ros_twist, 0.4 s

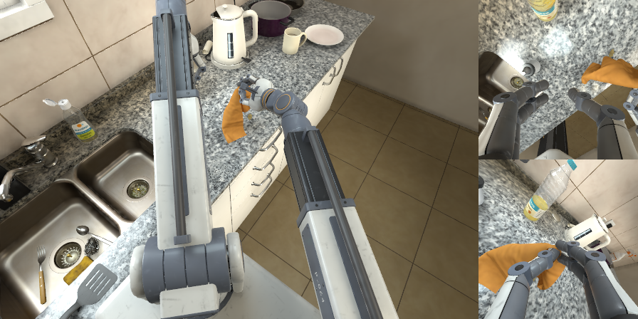R 555 430 1092, 35 86 -38, 69 4 72, 0, tips 0 -6 146, 12 4 147, -12 5 148. L 441 554 1133, 0 -1 -100, 66 -75 0, 28, tips 0 23 146, 12 -22 147, -12 -22 146. Camera 19 45 1634, 46 34 -82, 60 -80 0

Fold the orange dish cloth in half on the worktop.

right_twist: {linear: {x: -0.017, y: 0.072, z: 0.086}, angular: {x: -0.47, y: -0.43, z: 0.20}}
right_gripper: {position: 0.000}
right_thumb: {thumb_x: 0.000, thumb_y: 0.000, thumb_z: 0.000}
right_index: {index_x: 0.000, index_y: 0.000, index_z: 0.000}
right_middle: {middle_x: 0.000, middle_y: 0.000, middle_z: 0.000}
left_twist: {linear: {x: -0.057, y: 0.047, z: -0.018}, angular: {x: -0.01, y: 0.00, z: -0.39}}
left_gripper: {position: 0.028}
left_thumb: {thumb_x: 0.000, thumb_y: 0.000, thumb_z: 0.000}
left_index: {index_x: 0.000, index_y: 0.000, index_z: 0.000}
left_middle: {middle_x: 0.000, middle_y: 0.000, middle_z: 0.000}
